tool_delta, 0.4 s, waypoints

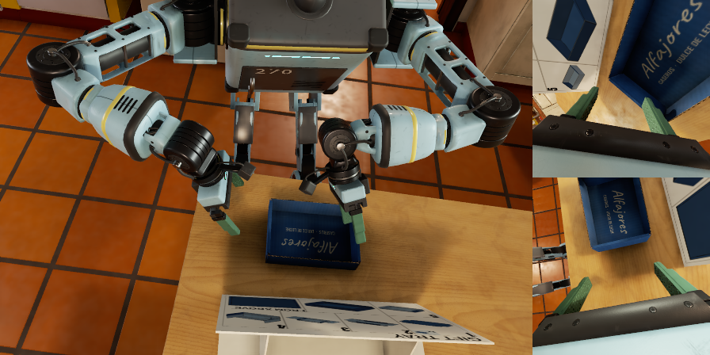R 6 830 499, 42 91 -2, -4 -1 -100, 110. L 262 852 470, 30 81 -50, -10 55 83, 78. Base. Camera 942, 7 82 57, 100 -9 0

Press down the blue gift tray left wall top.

R500500500 L490495490489513501507 B500500500
